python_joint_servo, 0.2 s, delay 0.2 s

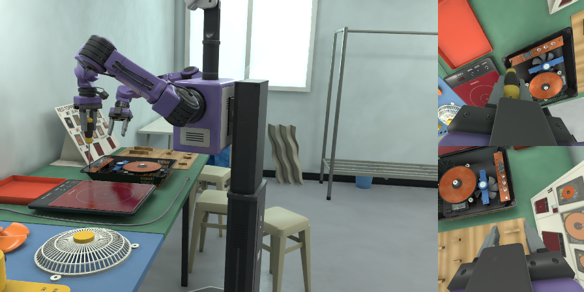R joints 110 45 54 77 -11 -80 -66, 569 -206 141, -10 57 -82, 98 18 0, 54. L joints 129 26 55 95 -30 -89 56, 506 103 221, 0 1 -100, -41 -91 -1, 29. Torso joints 734. Base. Camera -405 1426 510, 27 -94 -22, -96 -29 4
right.servo_j([1.912, 0.780, 0.938, 1.339, -0.188, -1.389, -1.156])
right.gripper.move(0.054)
left.servo_j([2.251, 0.449, 0.966, 1.660, -0.520, -1.553, 0.970])
left.gripper.move(0.029)
torso.move(0.734)
base.move(0.000, 0.000, 0.000)

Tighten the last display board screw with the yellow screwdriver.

right.servo_j([1.912, 0.782, 0.938, 1.341, -0.189, -1.387, -1.157])
left.servo_j([2.423, 0.311, 0.735, 1.663, -0.346, -1.370, 1.817])
left.gripper.move(0.000)
